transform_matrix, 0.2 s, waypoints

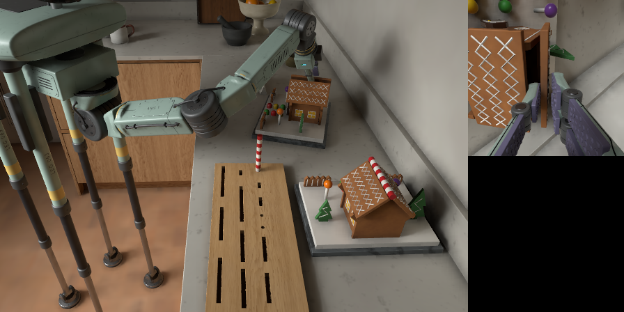R 673 502 177, 0 59 -81, -24 79 57, 13. Base. Camera 1064 -609 682, -43 69 -59, 85 53 0
matrix: -0.972 -0.237 0.000 0.673 -0.192 0.785 0.588 0.502 -0.139 0.572 -0.809 0.177; gripper: 0.013
base: 0.000 0.000 0.000

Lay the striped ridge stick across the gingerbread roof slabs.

matrix: -0.971 -0.238 0.000 0.678 -0.192 0.785 0.588 0.487 -0.140 0.571 -0.809 0.201
